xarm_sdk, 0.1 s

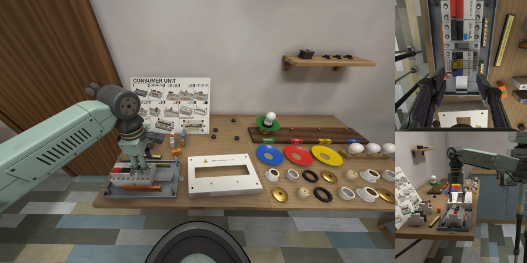R 514 184 117, 0 0 -100, 100 -1 0, 56. Base. Head 0 42. Camera 240 0 517, 74 0 -67, 0 -100 0
arm.set_servo_cartesian([514.1, 184.0, 117.5, -179.9, -0.1, 89.4])
arm.set_gripper_position(400)
base.move(0.0, 0.0, 0.0)
head.move(0.1, 42.0)

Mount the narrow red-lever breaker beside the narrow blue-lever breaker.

arm.set_servo_cartesian([523.7, 181.5, 116.9, -179.9, -0.1, 89.4])
base.move(-0.1, -0.1, 0.0)
